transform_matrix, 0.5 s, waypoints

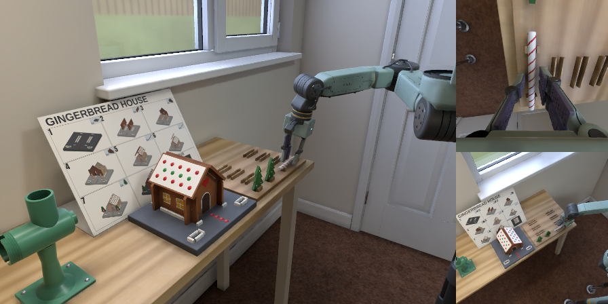R 625 2 43, 16 1 -99, 99 6 16, 25. Base. Camera 154 910 475, 59 -72 -38, -77 -63 0
matrix: -0.061 0.986 0.158 0.625 0.998 0.060 0.008 0.002 -0.002 0.158 -0.987 0.043; gripper: 0.025
base: 0.000 0.000 0.000

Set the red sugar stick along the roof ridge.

matrix: -0.061 0.985 0.159 0.625 0.998 0.060 0.008 0.002 -0.002 0.159 -0.987 0.044; gripper: 0.010
